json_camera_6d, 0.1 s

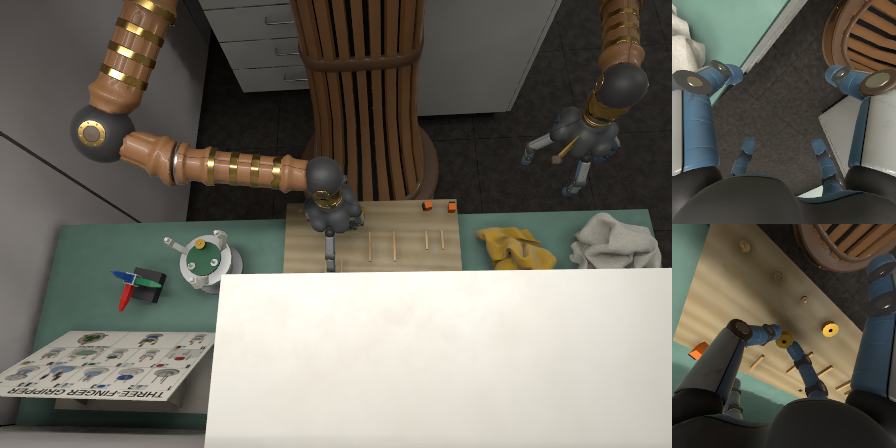R 5 4 1133, 11 34 93, 99 7 -14, 19, tips 0 -19 178, 131 0 169, 0 20 178, -131 0 168. L 560 -162 1080, 10 33 94, -99 2 10, 150, tips 0 85 179, 85 0 179, 0 -84 179, -84 0 179. Base. Camera 1125, -10 -33 -94
{"right": {"position": [0.005, 0.004, 1.133], "rotation": [0.115, -0.937, 0.329, 0.987, 0.071, -0.144], "gripper": 0.019, "thumb": [0.000, -0.019, 0.178], "index": [0.131, 0.000, 0.169], "middle": [0.000, 0.020, 0.178], "ring": [-0.131, 0.000, 0.168]}, "left": {"position": [0.560, -0.162, 1.080], "rotation": [-0.019, 0.943, -0.333, -0.995, 0.016, 0.103], "gripper": 0.150, "thumb": [0.000, 0.085, 0.179], "index": [0.085, 0.000, 0.179], "middle": [0.000, -0.084, 0.179], "ring": [-0.084, 0.000, 0.179]}, "base": [0.000, 0.000, 0.000]}

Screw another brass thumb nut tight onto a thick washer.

{"right": {"position": [0.004, 0.001, 1.126], "rotation": [0.115, -0.938, 0.327, 0.987, 0.071, -0.143], "gripper": 0.005, "thumb": [0.000, -0.010, 0.173], "index": [0.123, 0.000, 0.174], "middle": [0.000, 0.005, 0.170], "ring": [-0.124, 0.000, 0.172]}, "left": {"position": [0.560, -0.162, 1.080], "rotation": [-0.020, 0.942, -0.334, -0.994, 0.016, 0.104], "gripper": 0.150, "thumb": [0.000, 0.085, 0.179], "index": [0.084, 0.000, 0.179], "middle": [0.000, -0.085, 0.179], "ring": [-0.085, 0.000, 0.179]}, "base": [0.000, 0.000, -0.001]}
